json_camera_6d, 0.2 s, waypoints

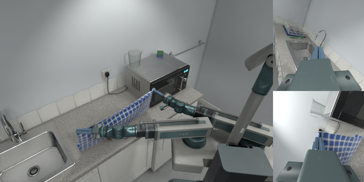R 138 3 1376, -61 -43 66, 21 72 67, 2. L -341 235 1082, -99 0 11, 4 -94 35, 2. Camera 2107, 0 -78 -62
{"right": {"position": [0.138, 0.003, 1.376], "rotation": [0.761, -0.547, 0.350, 0.209, 0.717, 0.665], "gripper": 0.002}, "left": {"position": [-0.341, 0.235, 1.082], "rotation": [-0.106, -0.353, -0.930, 0.038, -0.936, 0.351], "gripper": 0.002}}

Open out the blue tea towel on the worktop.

{"right": {"position": [0.138, -0.017, 1.360], "rotation": [0.759, -0.548, 0.351, 0.216, 0.721, 0.658], "gripper": 0.001}, "left": {"position": [-0.341, 0.215, 1.067], "rotation": [-0.116, -0.353, -0.929, 0.032, -0.936, 0.351], "gripper": 0.005}}
